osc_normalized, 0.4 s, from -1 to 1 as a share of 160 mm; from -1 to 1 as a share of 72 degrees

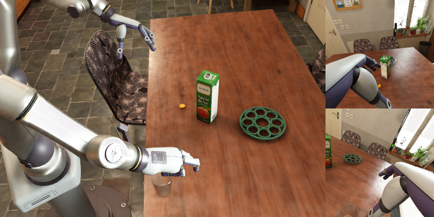R 350 -505 971, 24 16 -96, 87 -47 14, 106, tips 17 -12 136, 28 115 137, 5 116 138, -11 31 88. L 468 -67 1087, -10 -47 -87, -97 24 -2, 106, tips 17 12 136, 28 -115 137, 5 -116 138, -18 -116 134. Camera 128 -947 1697, 31 65 -70, 86 -50 -8

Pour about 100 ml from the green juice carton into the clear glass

[-0.082, -0.043, -0.224, 0.143, -0.042, -0.002, -1.00, 0.000, 0.000, 0.000, 0.000, 0.000, 0.000, 0.000, 0.000, 0.000, 0.000, 0.000, 0.000, 0.169, -0.045, -0.222, -0.119, 0.031, 0.081, -1.00, 0.000, 0.000, 0.000, 0.000, 0.000, 0.000, 0.000, 0.000, 0.000, 0.000, 0.000, 0.000]
